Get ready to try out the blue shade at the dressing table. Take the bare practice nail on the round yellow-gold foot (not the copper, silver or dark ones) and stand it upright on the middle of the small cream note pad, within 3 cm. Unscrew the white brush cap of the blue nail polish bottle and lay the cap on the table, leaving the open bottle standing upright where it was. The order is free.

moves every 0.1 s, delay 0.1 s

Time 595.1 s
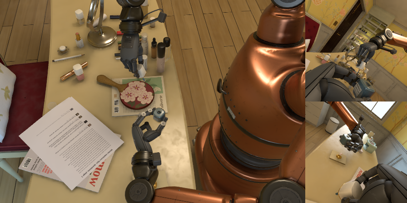C555 R489665392523597488464497407014t514521604i513557605m506538553r492536547e534593474 L503665352564500577577500436024t513482605i520445606m506445605r491464547e565650291

R496526481488537483500 L503495478
R498527482486537486500 L501497489
R499528482484538487500
R500528482482538490500
R501529482481538493500e489537499
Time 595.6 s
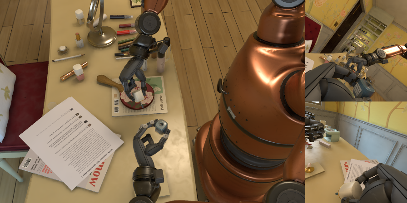C555 R488680380526579445411498455014t514521604i513557605m506538553r492536547e530599471 L504663343564500577577500436024t513482605i520445606m506445605r491464547e567648289

R501527481480537496500t500516496
R501527480480536498500
R500528480483531499500 L501499500t503478494m498509497
R499529480488522500500
R498529482493513500500
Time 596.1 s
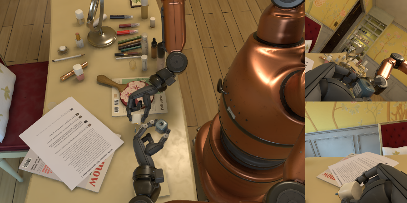C555 R486695368485554417402500518014t513520604i513556605m506538553r492536547e524628468 L504663344564500577577500436024t514482605i520445606m505445605r491464547e567648289

R497528485497506500500
R497524490 L500500500
R498518494
R499512498
R500507500
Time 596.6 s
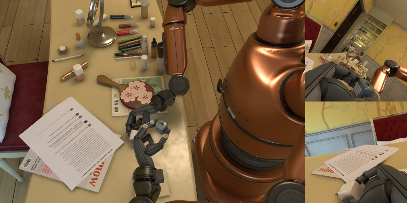C555 R485708362478550416403501526014t513520604i513556605m506538553r492536547e524645459 L504663343564500577577500436024t514482605i520445606m504445606r491464547e567648289

R501504500
hold
hold
hold
Lt501479494m500509497
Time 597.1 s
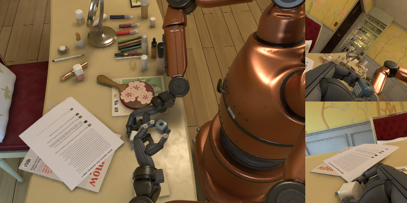C555 R485710362478550416403500526014t513520604i513556605m506538553r492536547e525647458 L504663343564500577577500436024t514482605i520445606m504445606r491464547e567648289

hold
hold
hold
hold
hold
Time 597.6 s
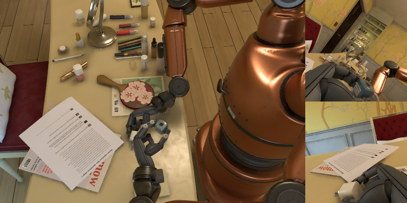C555 R485710362478550416403500526014t513520604i513556605m506538553r492536547e525647458 L504663343564500577577500436024t513482605i520445606m505445606r491464547e567648289

hold
hold
hold
Rt502517496
hold
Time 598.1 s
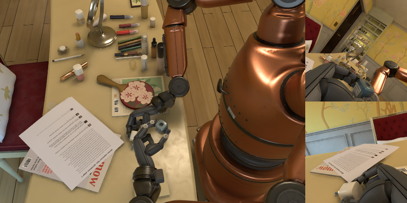C555 R485710362478550416403500526014t513520604i513556605m506538553r492536547e525647458 L504663343564500577577500436024t513482605i520445606m505445606r491464547e567648289

hold
hold
hold
hold
hold
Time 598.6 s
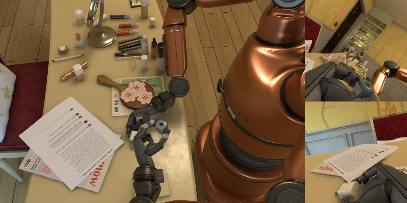C555 R485710362478550416403500526014t514520604i513556605m506538553r492536547e525647458 L504663343564500577577500436024t513482605i520445606m505445606r491464547e567648289

hold
hold
hold
hold
hold
